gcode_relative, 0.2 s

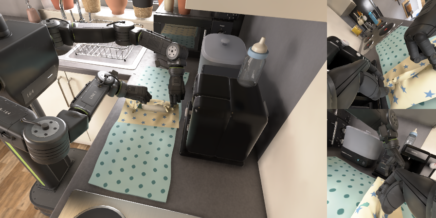R 523 103 66, 31 38 -87, 94 5 35, 0, tips 18 36 68, 15 37 103, 5 37 63, -9 33 56, -19 32 50. L 635 90 78, 0 0 -100, -21 98 0, 9, tips 12 -24 104, 13 -55 105, 5 -36 63, -8 -34 55, -17 -33 50. Camera 709 -511 615, -13 71 -69, 98 21 3

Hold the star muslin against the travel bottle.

T1 G91 G1 X-0.6 Y0.0 Z0.1
T2 G91 G1 X1.8 Y-0.5 Z-6.4 A0.0 B0.0 C-1.5 S9.4
